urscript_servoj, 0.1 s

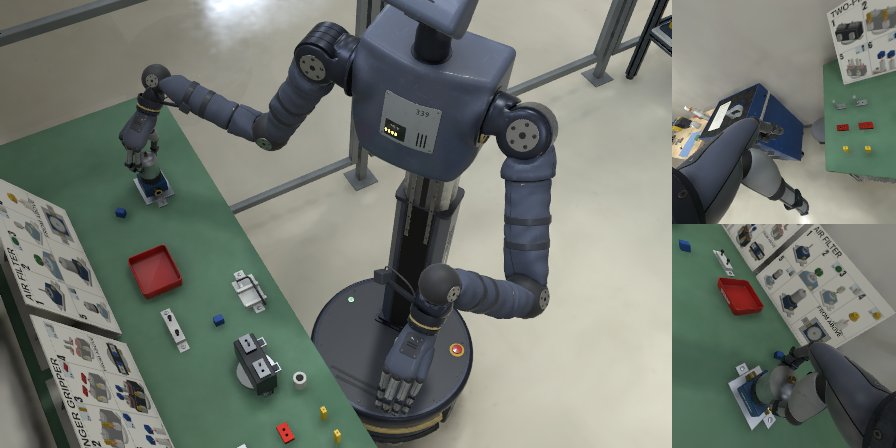R joints 2 22 82 84 38 -96 -73, 226 -659 110, 0 -1 -100, 100 -5 0, 43, tips 14 17 124, 25 76 125, 7 76 125, -10 43 56, -22 42 51. L joints 34 23 -19 114 21 -102 27, 553 198 305, 0 0 -100, -100 0 0, 96, tips 15 12 123, 21 -106 124, 4 -106 125, -13 -107 122, -28 -104 102. Torso joints 939. Base. Camera 1194 388 1658, -53 -27 -80, -48 88 2
servoj([0.0270, 0.3767, 1.4328, 1.4692, 0.6596, -1.6746, -1.2654]) # right
rq_move(140) # right
set_thumb([0.014, 0.017, 0.124]) # right
set_index([0.025, 0.076, 0.125]) # right
set_middle([0.007, 0.076, 0.125]) # right
set_ring([-0.010, 0.043, 0.056]) # right
set_little([-0.022, 0.042, 0.051]) # right
servoj([0.5891, 0.3930, -0.3378, 1.9930, 0.3587, -1.7862, 0.4634]) # left
rq_move(0) # left
set_thumb([0.015, 0.012, 0.123]) # left
set_index([0.021, -0.106, 0.124]) # left
set_middle([0.004, -0.106, 0.125]) # left
set_ring([-0.013, -0.107, 0.122]) # left
set_little([-0.028, -0.104, 0.102]) # left
set_torso([0.939])
set_base([0.000, 0.000, 0.0000])

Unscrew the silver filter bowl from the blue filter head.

servoj([-0.0385, 0.5395, 1.3217, 1.2438, 0.8296, -1.8134, -1.5812]) # right
rq_move(179) # right
set_thumb([0.021, 0.062, 0.107]) # right
set_index([0.022, 0.052, 0.119]) # right
set_middle([0.006, 0.053, 0.118]) # right
set_little([-0.021, 0.041, 0.052]) # right
servoj([0.5884, 0.3945, -0.3362, 1.9907, 0.3599, -1.7836, 0.4618]) # left
set_base([0.000, 0.000, -0.0003])
